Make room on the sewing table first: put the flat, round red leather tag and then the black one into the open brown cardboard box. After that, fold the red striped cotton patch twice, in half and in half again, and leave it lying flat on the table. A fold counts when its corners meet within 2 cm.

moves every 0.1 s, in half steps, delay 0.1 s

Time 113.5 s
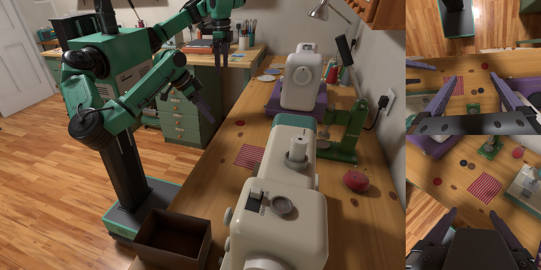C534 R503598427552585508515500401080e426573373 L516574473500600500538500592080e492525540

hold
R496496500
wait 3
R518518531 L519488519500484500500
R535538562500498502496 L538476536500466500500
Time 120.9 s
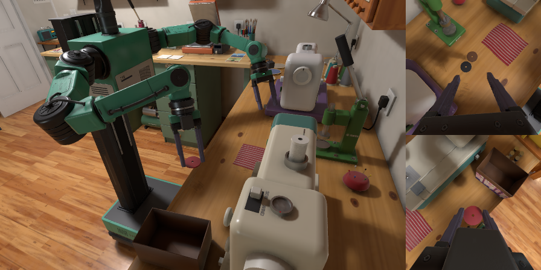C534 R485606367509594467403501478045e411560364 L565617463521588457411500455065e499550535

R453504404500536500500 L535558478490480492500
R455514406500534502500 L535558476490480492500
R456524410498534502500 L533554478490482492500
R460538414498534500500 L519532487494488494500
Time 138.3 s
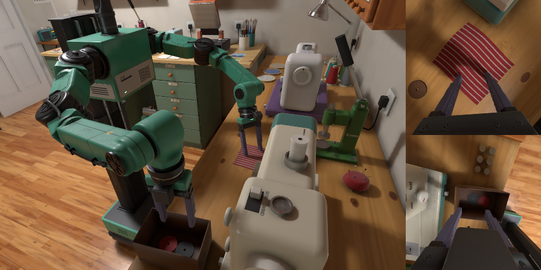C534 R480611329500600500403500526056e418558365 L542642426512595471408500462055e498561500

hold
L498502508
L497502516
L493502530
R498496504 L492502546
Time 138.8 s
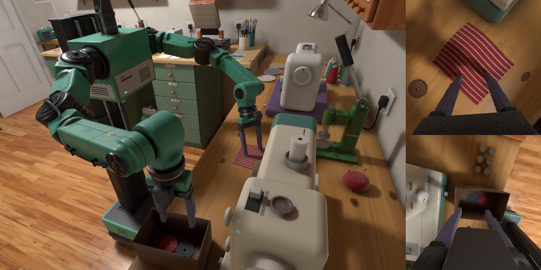C534 R480611329500600500403500526056e418558365 L542642427512595471408500462055e499560504

L491502555500498500500
L489502557500496502500
L491502557
L491502555502498500500
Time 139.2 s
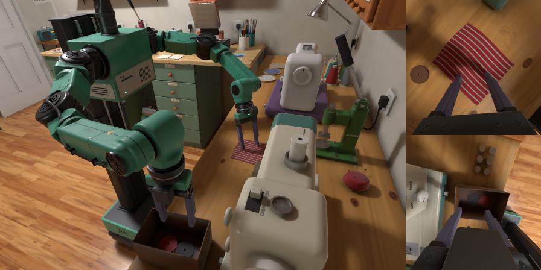C534 R480611329500600500403500526056e418558365 L540642438513595471408500460055e501557515

L491502557502498500500
L489502557502498502500
L491502557502496502500
L491502557
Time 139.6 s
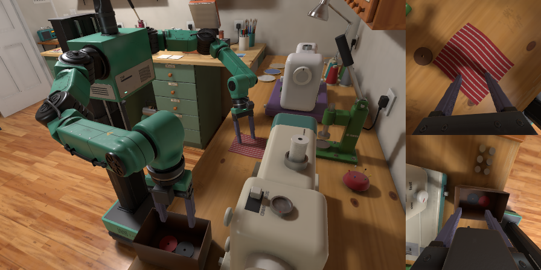C534 R480611329500600500403500526056e418558365 L538642449513595472409500459055e500554526

L491502557500498500500
L491502555500498502500e490490543
L492494542502498502500
L495478522502500500500
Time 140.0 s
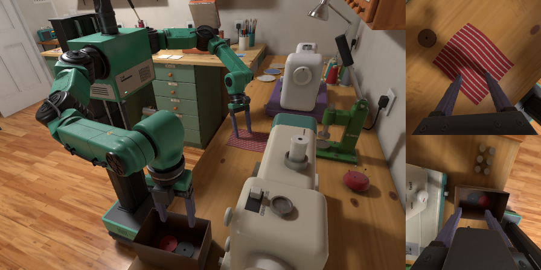C534 R480611329500600500403500526056e418558365 L537642460514595472410500457055e499552535

L500470502506514500497
L504472490516536501500
L505480484520550501496
L505484482522554501500
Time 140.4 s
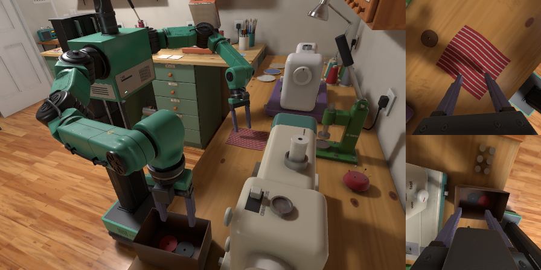C534 R480611329500600500403500526056e418558365 L537636459509597477404503473050e500551530

L505482484522554501497
L507480484520554501500
L507482484520554499497
L507482486522556499500
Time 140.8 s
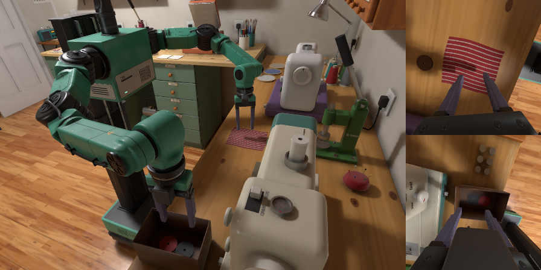C534 R480611329500600500403500526056e418558365 L539633455501600490401502515044e501550518

L508484490518542499500
L502492496508520500500
hold
hold
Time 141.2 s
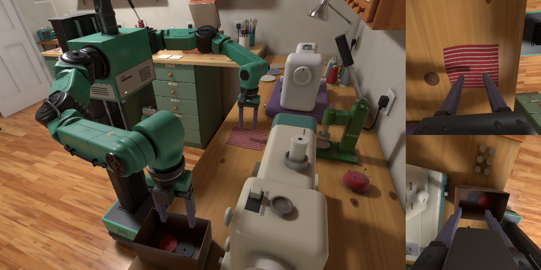C534 R480611329500600500403500526056e418558365 L540631453500600500408500539044e501550511

hold
hold
L500522498
L502544494
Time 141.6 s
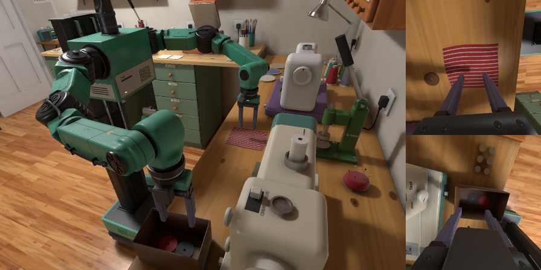C534 R480611329500600500403500526056e418558365 L540631453500600500408500539044e501551510

L500546494500498500500
L500536498
L500528502
L498522502
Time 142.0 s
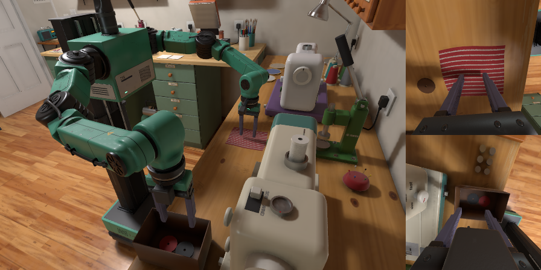C534 R480611329500600500403500526056e418558365 L540641452500600501407499538044e500557506

L498510502
hold
hold
L498504502500500500490
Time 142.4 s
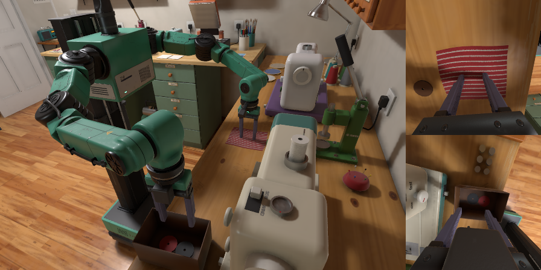C534 R480611329500600500403500526056e418558365 L541643452500600500407500538044e500557506

L498504502500500500490
L498504502500500500490
hold
hold
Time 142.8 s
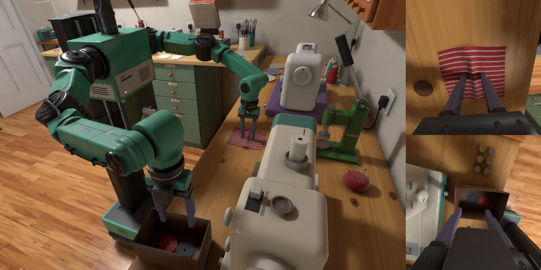C534 R480611329500600500403500526056e418558365 L541643452500600500407500538035e500558506

L498504504500500500490
L498504504500500500490
hold
L498504504500500500504
L498504504500500500493
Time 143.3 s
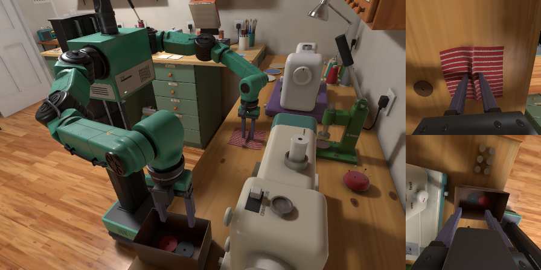C534 R480611329500600500403500526056e418558365 L541643452500600500407500538028e500558506

L498504504500500500490
L498504504500500500490
L498504504500500500490
L498504504500500500491
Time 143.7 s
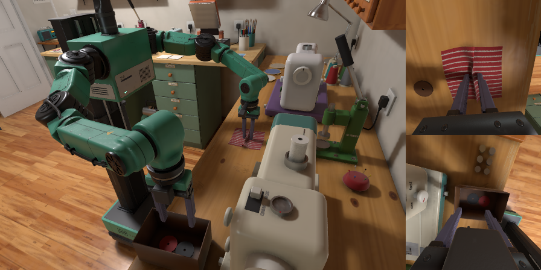C534 R480611329500600500403500526056e418558365 L541643452500600500407500538019e500558506

L498504504500500500491
L498504504500500500495
hold
hold
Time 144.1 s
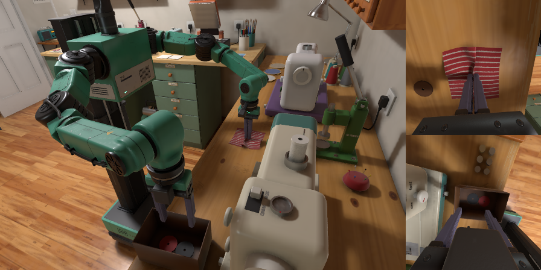C534 R480611329500600500403500526056e418558365 L540643452500600500407500538002e500557506

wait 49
L500482504504500508500
L502458504507500518500
L500440500507500520500
L494438504507500518500
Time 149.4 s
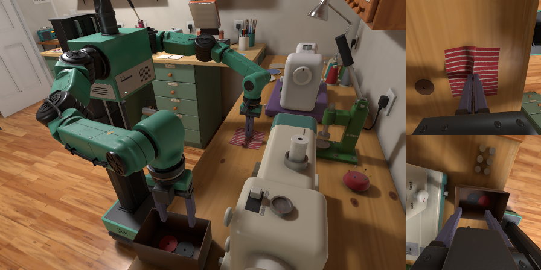C534 R480611329500600500403500526056e418558365 L541637452492600503408491538002e499557500

L494436506507500514500
L496442508507500512500
L496464506504500508500
hold
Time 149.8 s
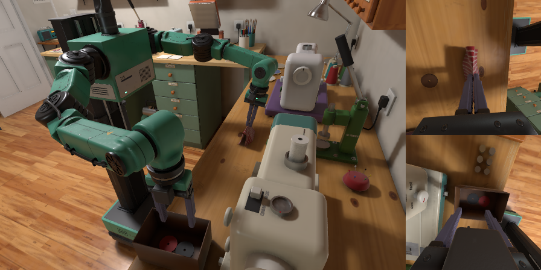C534 R480611329500600500403500526056e418558365 L541624452482598508409480537002e496555493

hold
L496498506
hold
hold
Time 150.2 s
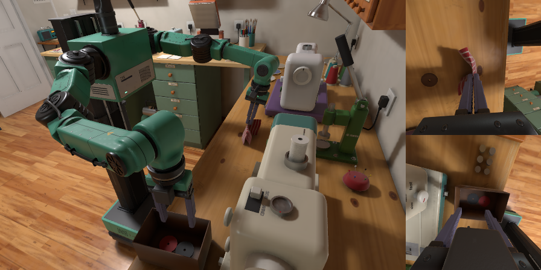C534 R480611329500600500403500526056e418558365 L541624452481598508409479537002e496555493

hold
hold
hold
hold
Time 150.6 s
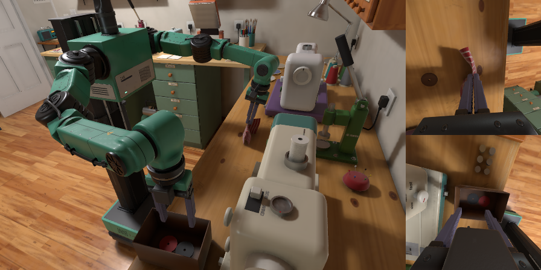C534 R480611329500600500403500526056e418558365 L541624452481598508409479537002e496555493

hold
hold
hold
hold
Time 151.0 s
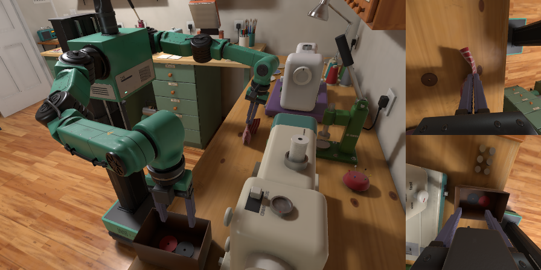C534 R480611329500600500403500526056e418558365 L541624452481598508409479537002e496555493

L482508511498500498500
L469518516498500496500
L463520520496500492500
L459522522493500486500
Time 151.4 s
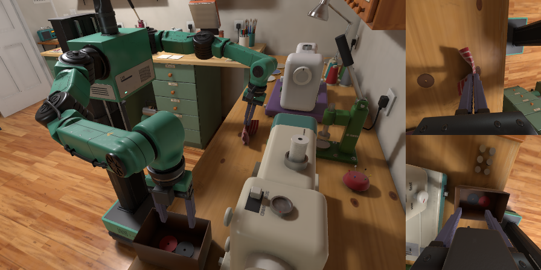C534 R480611329500600500403500526056e418558365 L537627454484598508409482537002e500552505

L453522520491500482500e510474578
L451522520491500478500
L453524520489500477500
L455526518489500475500
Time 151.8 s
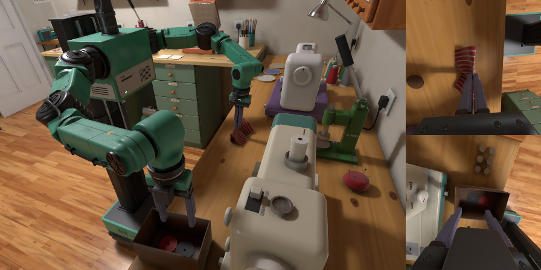C534 R480611329500600500403500526056e418558365 L528632458499600502407499538002e501547521

L457526518489500475500
L459526518487500473500
L463522516484500467500
L473516513482500457500
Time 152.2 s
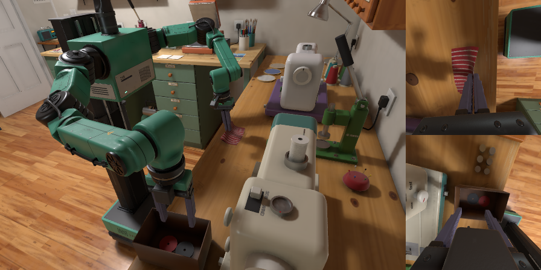C534 R480611329500600500403500526056e418558365 L519638462521598492410522537002e500544530

L479512511482500449500
L482506509479500447500
L486502505480500453500
L494498500487500473500
